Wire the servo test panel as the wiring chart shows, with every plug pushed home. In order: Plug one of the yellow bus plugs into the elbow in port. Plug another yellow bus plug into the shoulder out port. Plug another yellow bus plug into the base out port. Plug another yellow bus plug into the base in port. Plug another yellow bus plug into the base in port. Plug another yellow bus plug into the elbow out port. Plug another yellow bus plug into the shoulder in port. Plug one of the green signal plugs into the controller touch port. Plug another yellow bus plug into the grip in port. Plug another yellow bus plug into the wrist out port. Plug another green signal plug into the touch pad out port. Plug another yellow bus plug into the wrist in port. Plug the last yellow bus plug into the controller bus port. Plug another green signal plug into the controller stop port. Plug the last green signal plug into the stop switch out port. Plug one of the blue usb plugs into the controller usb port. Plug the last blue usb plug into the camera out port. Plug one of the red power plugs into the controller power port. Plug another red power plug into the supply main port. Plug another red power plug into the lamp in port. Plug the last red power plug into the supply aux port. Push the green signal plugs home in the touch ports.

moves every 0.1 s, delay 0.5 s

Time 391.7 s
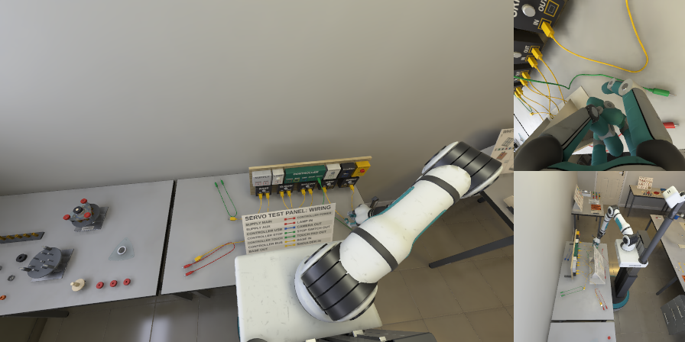C553 R622739361472588538497538408027t500532586i519494647m495490625r488516646l518506602e614586320

hold
R499500499498506500500
R500501499495512501500
R500501498492519502500
R501502497490526502500
R501502497489531501500
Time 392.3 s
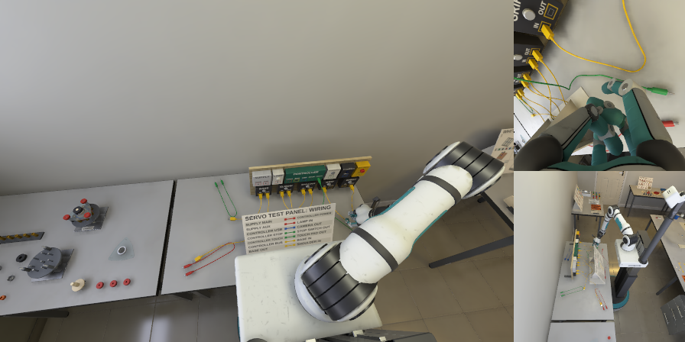C553 R622739361472588538496538408027t500532586i519494647m495490625r488516646l518506601e614586319

R501502497488533501500
R502503497489533500500
R502504497490533499500
R502504496490534498500
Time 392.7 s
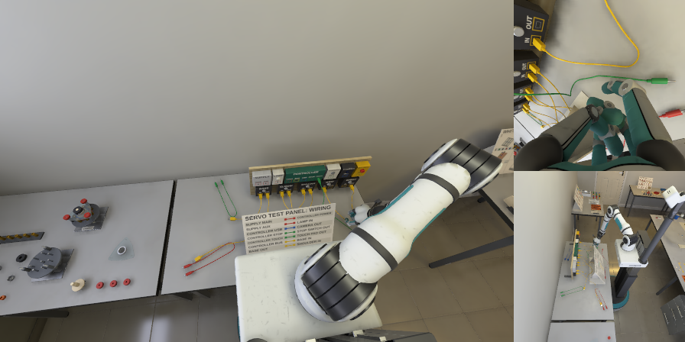C553 R623739360478591535474529408027t500533586i519494647m495490625r488516646l518506602e613585320

R503503496491535497500
R503504496493535497500
R503505496494535496500
R503505497494535494500
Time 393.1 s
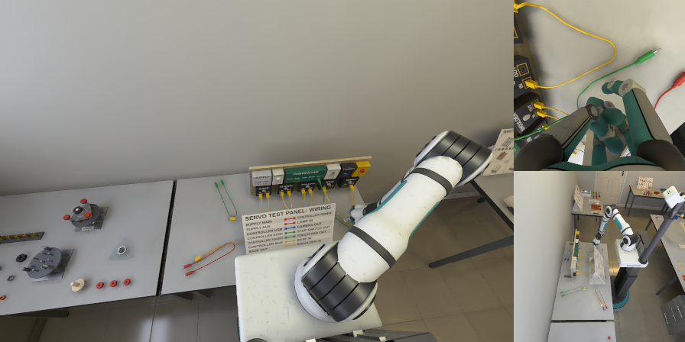C553 R624741359493596526432515428027t500533587i519494647m495490625r488516646l518506601e609583324

R503504497495535493500
R503504496496536492500
R503505496497536491500
R503505496498536490500
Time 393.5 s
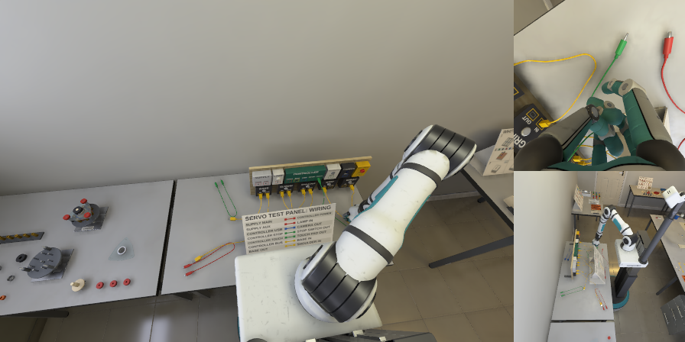C553 R626744357507599514405511471027t500532586i519494647m495490625r488516646l518506602e605583329

R503505496499536489500
R503504497501535487500
R502504497501534487500
R502503497502532487500
